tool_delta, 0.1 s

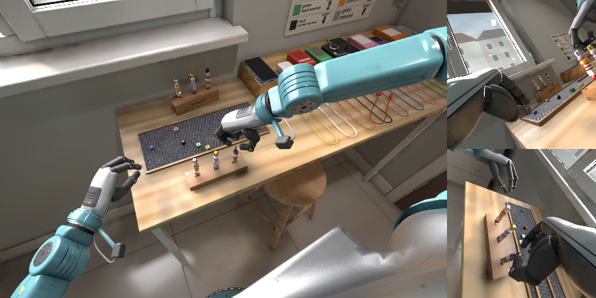R 31 436 333, 0 100 0, -94 0 35, 10, tips 17 29 107, 18 64 108, 6 43 74. L -223 468 280, 32 59 74, 0 79 -62, 2, tips 15 -38 124, 21 -55 125, 4 -56 125. Base. Camera 523, 0 80 60, 100 0 0

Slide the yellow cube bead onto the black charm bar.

R499501494500500500501t500500500i500500500m500500500 L500500500500500500499t500500500i500500500m500500500 B500500500
